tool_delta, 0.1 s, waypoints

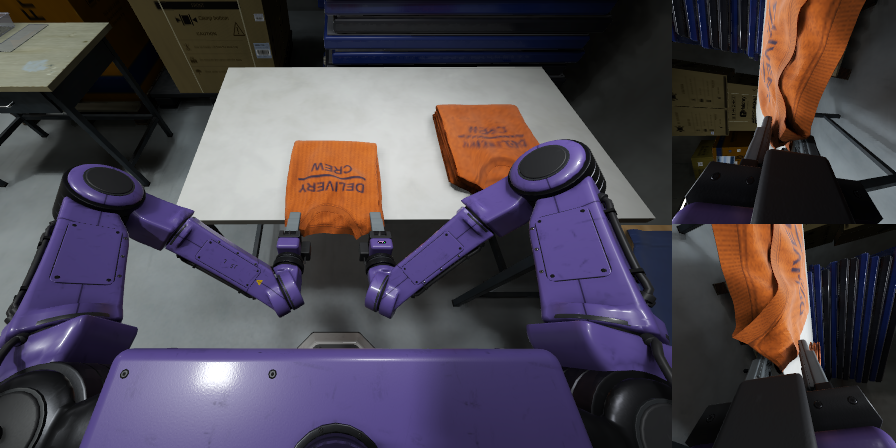R 101 570 329, 0 26 96, 0 -96 26, 40. L -106 571 333, 1 26 97, 0 97 -26, 34. Base. Head 0 60. Camera 587, 0 87 50, 100 0 0

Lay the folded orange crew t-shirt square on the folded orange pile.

R501501502500500500496 L500499502500500500499 B500500500 E501500
